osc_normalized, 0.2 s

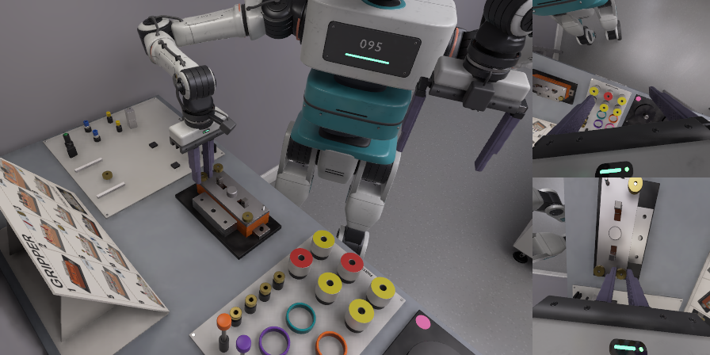R 389 -313 927, 0 1 -100, 87 -49 0, 24. L 407 167 1174, 0 0 -100, 0 100 0, 128. Base. Camera 1012 -13 1613, -69 -15 -71, -29 95 8

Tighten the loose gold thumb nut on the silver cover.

[0.000, 0.001, 0.000, -0.013, -0.001, -0.001, 0.40, 0.000, 0.000, 0.000, 0.000, 0.000, 0.000, -1.00, 0.000, 0.000, 0.000]
